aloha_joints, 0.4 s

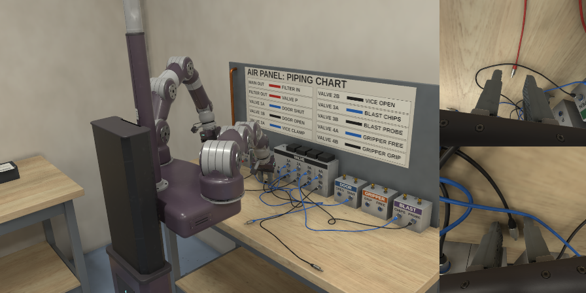R joints -34 90 -1 34 -3 36 7, 601 169 16, 32 18 -93, -48 88 1, 32. L joints 27 34 23 87 21 42 -126, 449 326 139, 3 -25 -97, 99 13 -1, 32. Torso joints 798. Base. Camera -622 -1046 802, 59 74 -34, 77 -64 -6
[0.467, 0.601, 0.407, 1.520, 0.362, 0.739, -2.191, 0.34, -0.593, 1.567, -0.021, 0.590, -0.046, 0.630, 0.128, 0.34, 0.798, 0.000, 0.000, 0.000]

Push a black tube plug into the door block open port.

[0.468, 0.601, 0.406, 1.520, 0.362, 0.741, -2.192, 0.34, -0.595, 1.548, -0.006, 0.613, -0.050, 0.613, 0.133, 0.00, 0.798, 0.000, 0.000, 0.000]
